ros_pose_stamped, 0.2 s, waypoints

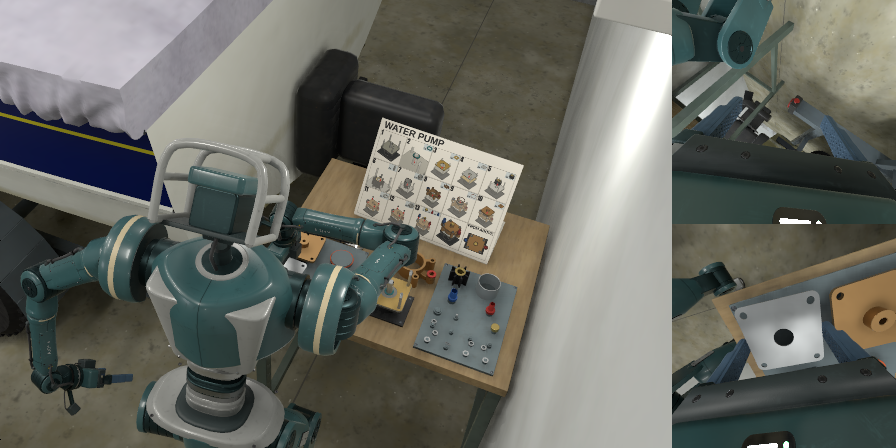R 370 -10 846, 0 0 -100, 99 -16 0, 99. L 82 390 557, 61 -46 -64, 18 87 -46, 110. Base. Camera -761 -391 2283, 67 15 -72, 27 -96 6
right_pose: {position: {x: 0.3700, y: -0.0103, z: 0.8459}, orientation: {x: -0.761, y: -0.649, z: 0.000, w: 0.000}}
right_gripper: {position: 0.0995}
left_pose: {position: {x: 0.0825, y: 0.3904, z: 0.5568}, orientation: {x: 0.003, y: 0.907, z: -0.253, w: 0.338}}
left_gripper: {position: 0.1100}
base: {forward: 0.0000, left: 0.0000, turn_left: 0.000}

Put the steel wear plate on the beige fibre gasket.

right_pose: {position: {x: 0.3695, y: -0.0094, z: 0.8479}, orientation: {x: -0.761, y: -0.649, z: 0.000, w: 0.001}}
right_gripper: {position: 0.0957}
